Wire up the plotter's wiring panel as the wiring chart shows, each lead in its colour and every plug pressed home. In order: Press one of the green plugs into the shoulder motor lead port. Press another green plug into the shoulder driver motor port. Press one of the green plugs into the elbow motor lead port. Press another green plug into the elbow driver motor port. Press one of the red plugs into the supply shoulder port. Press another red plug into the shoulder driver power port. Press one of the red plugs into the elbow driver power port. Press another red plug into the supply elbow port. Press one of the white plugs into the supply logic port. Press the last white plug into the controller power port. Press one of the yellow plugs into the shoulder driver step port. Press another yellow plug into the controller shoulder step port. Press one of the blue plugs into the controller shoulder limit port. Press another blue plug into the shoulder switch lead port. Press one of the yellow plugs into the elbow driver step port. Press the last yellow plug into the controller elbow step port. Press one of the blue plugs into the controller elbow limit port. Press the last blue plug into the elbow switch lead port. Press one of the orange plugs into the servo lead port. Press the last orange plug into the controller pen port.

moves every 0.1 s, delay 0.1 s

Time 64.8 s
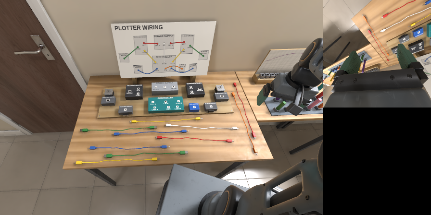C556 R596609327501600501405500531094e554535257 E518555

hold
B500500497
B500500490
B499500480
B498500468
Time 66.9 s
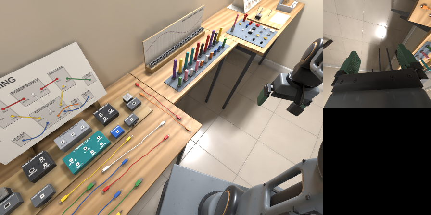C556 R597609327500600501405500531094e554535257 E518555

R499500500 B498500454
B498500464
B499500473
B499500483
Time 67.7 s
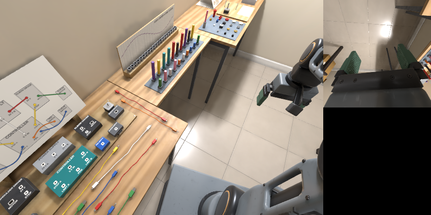C556 R596609327500600501405500531094e555535258 E518555

B451498546
R499499499 B449498548
B453498542
B464499532
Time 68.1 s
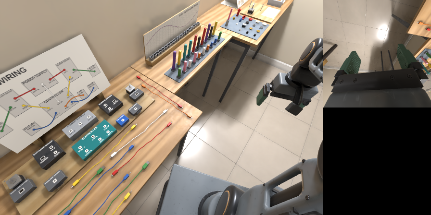C556 R596608327501600501405500531094e555535259 E518555

B480500517
R502501502 B494500506
B501500507
B502500517
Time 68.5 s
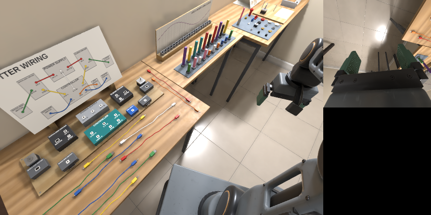C556 R596609327501600501405500531094e554535257 E518555

B501500529
B501500538
B502500546
R499500501 B503500552
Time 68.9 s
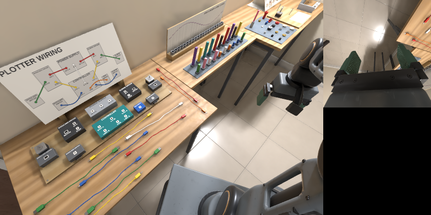C556 R596608327501600501405500531094e554535257 E518555

B503500559
B503500565
B503500571
B503500575
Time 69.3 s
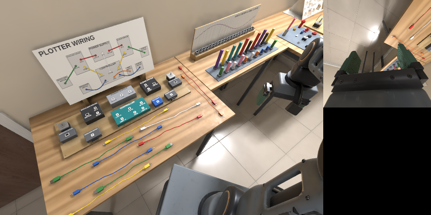C556 R596608327501600501405500531094e554535257 E518555

B503500579
B503500582
B503500584
B504500585
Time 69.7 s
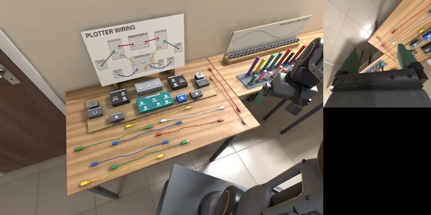C556 R596609327501600501405500531094e555535256 E518555

B504500585
B504500583
B503500582
B503500578
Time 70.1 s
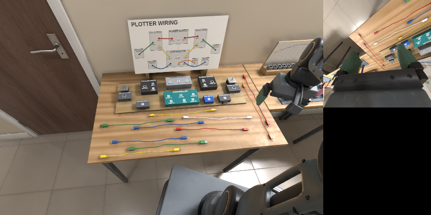C556 R596608327501600501405500531094e554535257 E518555

B503500574
B503500568
B503500561
B503500555
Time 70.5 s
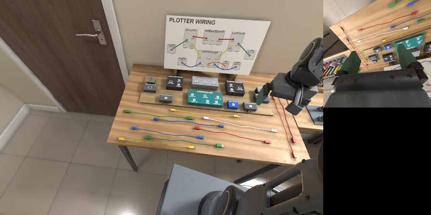C556 R596608327501600501405500531094e554535257 E518555

B502500548
B501500540
B501500531
R501500500 B501500522
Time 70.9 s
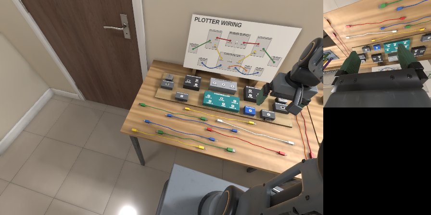C556 R596608327501600501405500531094e554535257 E518555

B501500513
R501500499
hold
hold
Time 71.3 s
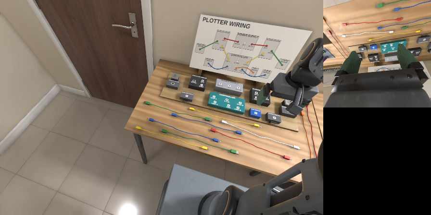C556 R596609327501600501405500531094e554535257 E518555

hold
R500501500 B500500500
R500506500e500507500
R500514500e500515500
R500519500e500520500
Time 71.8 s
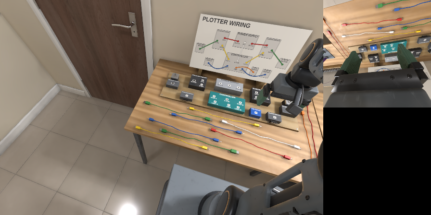C556 R596609327501600501405500531094e554535257 E518555

R500517500e500518500
R500512500e500513500
hold
hold
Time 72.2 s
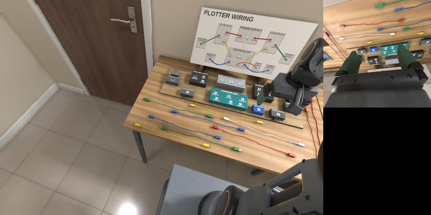C556 R596608327501600501405500531094e554535257 E518555

hold
hold
E499500
E484497
E456493
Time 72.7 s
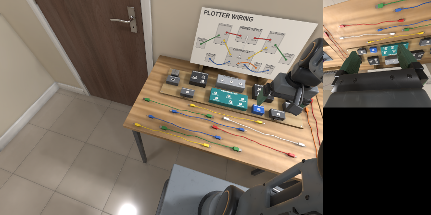C555 R595609328501600501405500530094e554535258 E517555

E427489
E412486
E419487
E446491
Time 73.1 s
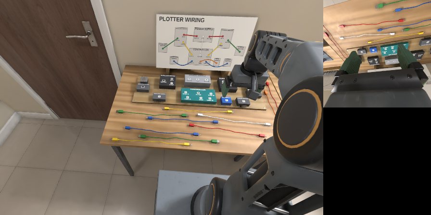C553 R560610353500600501400500499094e542536273 E499552

hold
hold
hold
hold
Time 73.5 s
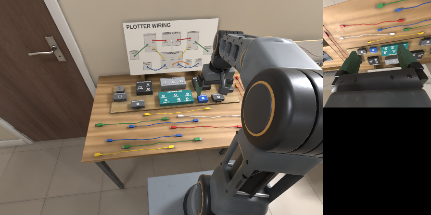C552 R548610358500600501401500489094e538536276 E494552

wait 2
R494502500500499500460
R486504500500498500460
R473508500500496500460
R462512499501494501460
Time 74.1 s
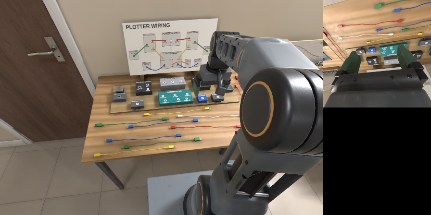C552 R541612358500600501401500486083e537536277 E493552

R450516499501490501460
R442518499501488502460
R438520499501485502462
R437520499501483502500
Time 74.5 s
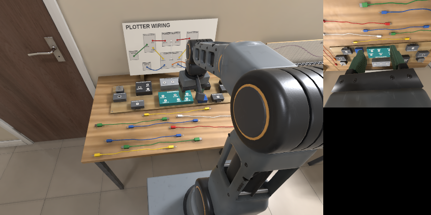C552 R518619358498600502405499469047e534537280 E493552

R437520499502481503500
R438521500502479503500
R438521499502477503500
R437521499502475504500
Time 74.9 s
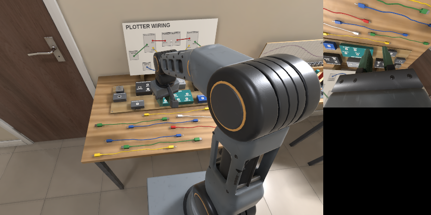C552 R495627358495600503416498446027e526540287 E493552

R437521499502473504500
R437522500502471504500
R437523500503469505500
R438523500503468505500
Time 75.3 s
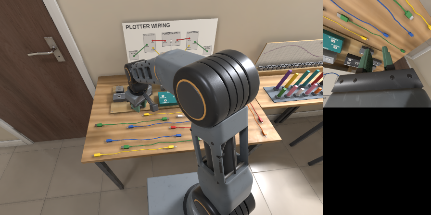C552 R465637357488599503449497414027e514546296 E493552

R438524499503466505500
R439525499503466505500
R442526499503468505500
R446526500502472505500
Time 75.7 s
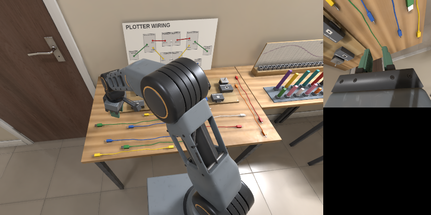C552 R442646357482598500490498401027e499557303 E493552

R456525500501482503500
R468523500
R481518500
R490513501
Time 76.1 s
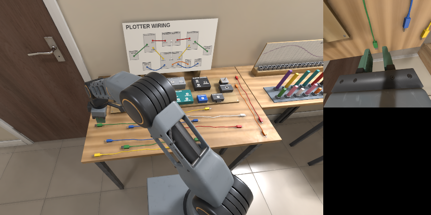C552 R424657356480598497511500401027e489568307 E493552

hold
hold
hold
hold
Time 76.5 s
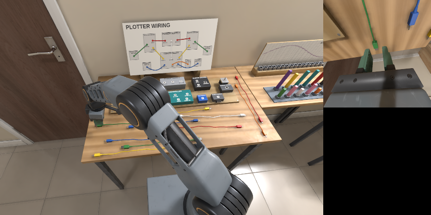C552 R423659357479598497511500401027e489569308 E493552

R499506502500500500497
R498512502
R498518503
R498520503501499501500
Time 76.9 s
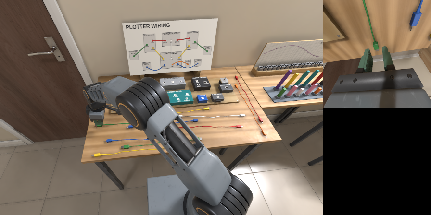C552 R423662357480598497511500401024e487572309 E493552

R498519503
R499517501
R500512500
R500507500
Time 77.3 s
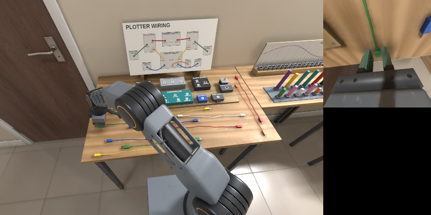C552 R422671358479598498512501401024e486576311 E493552

R500503500
hold
hold
R500500500500500500476
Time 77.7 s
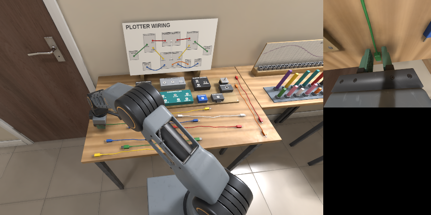C552 R422671358479598498512501401024e485577311 E493552

hold
hold
hold
hold
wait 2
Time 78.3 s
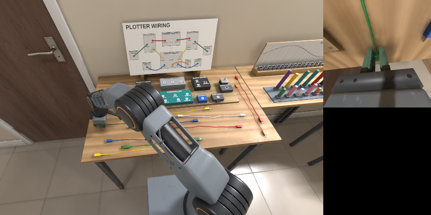C552 R422671358479598498512501401013e485577311 E493552

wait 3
R500494500
R500486500501500499500
R499476501503497495500
R498470502506493490500
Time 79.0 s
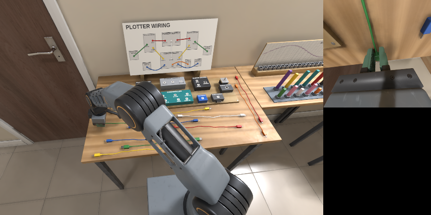C552 R422666358481598500513502401013e486574309 E493552

R496469504510489484500
R495472505513487481500
R495475507515486479500
R497479508516485479500
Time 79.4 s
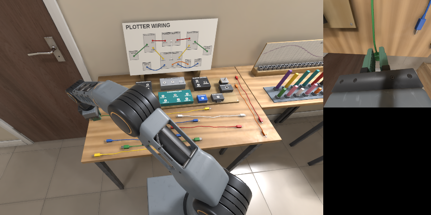C552 R420653361509598519536514408013e481576305 E493552

R502482511516484480500
R507485513516484481500
R513487517517484482500
R518490519517483482500
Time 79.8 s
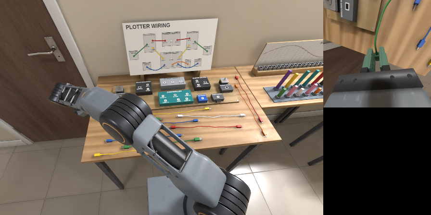C552 R423647366526587542558521421013e478577301 E493552

R523491522517483483500
R526493523517482484500
R527495525517481485500
R526496526517481486500
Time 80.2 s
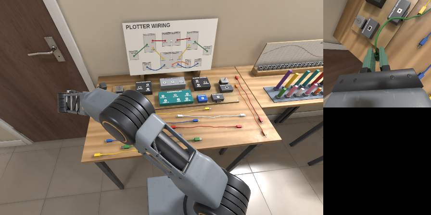C552 R435644377529563572583520448013e481571300 E493552

R521498526517480487500
R517499526517479487500
R511501527516478488500
R505503528515478489500
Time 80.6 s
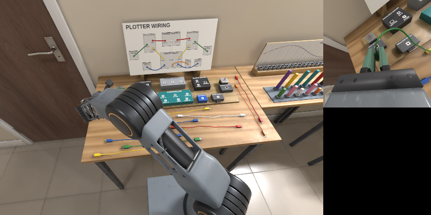C552 R441643389514539591597512480013e485569303 E493552

R499506528515478490500
R495509527513479491500
R495513523509483493500
R496516518506488496500
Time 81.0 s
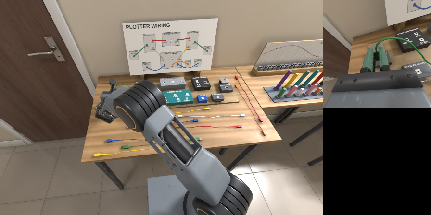C552 R440648399492523597600501508013e486574310 E493552

R498515511504494498500
R499512505
R500506501
hold
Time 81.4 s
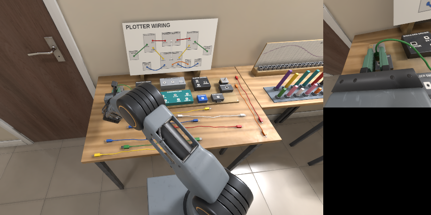C552 R439652401489521597599500511013e486579313 E493552

hold
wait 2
R501502500
R502504499499500501500
R502506499
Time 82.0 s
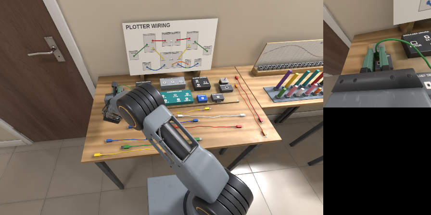C552 R439653401489521597599500511013e486579313 E493552

R501505499
R500505500
R500505500
R500506500
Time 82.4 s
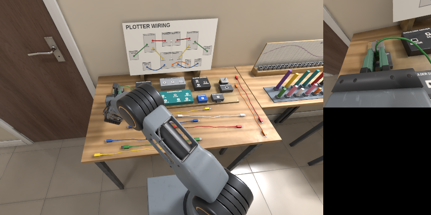C552 R440655401489521597599501511013e485580313 E493552

R500507500
R500508500
R500508500499500499500
R500510500498500499500
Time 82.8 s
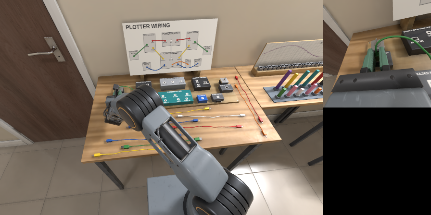C552 R439656401489521597599501511013e485582314 E493552

R500511500
R500513500497500499500
R500512500
R500511500497500500500
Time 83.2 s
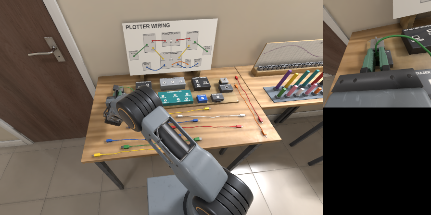C552 R439657401490521597599501511013e484583315 E493552

hold
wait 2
R501506500498500500500
R501502500499500500513
R501500500500500500500
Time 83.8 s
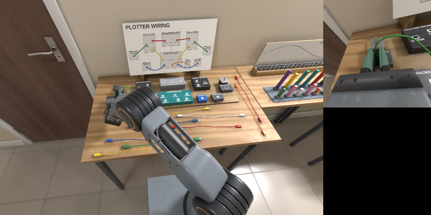C552 R439657401490521597599501510013e484582314 E493552

hold
hold
hold
hold
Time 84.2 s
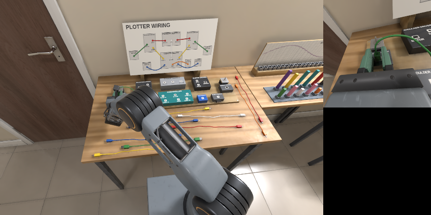C552 R440657401490521597599501510026e485582314 E493552

R500500499
R501498493
R502496486500501501500
R503492481498505507500
